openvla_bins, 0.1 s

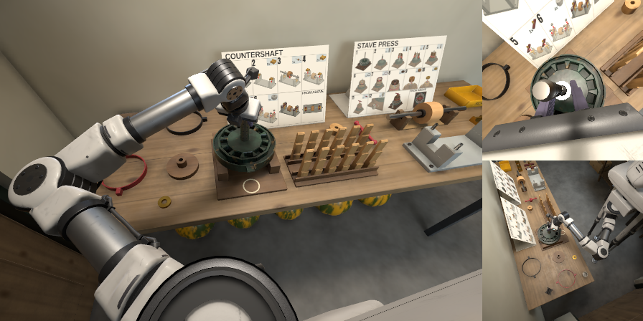R 11 -123 633, 19 18 97, 94 26 -23, 29. Base. Camera 1418, 0 -65 -76

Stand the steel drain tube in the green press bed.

128 128 128 128 128 128 0 128 128 128
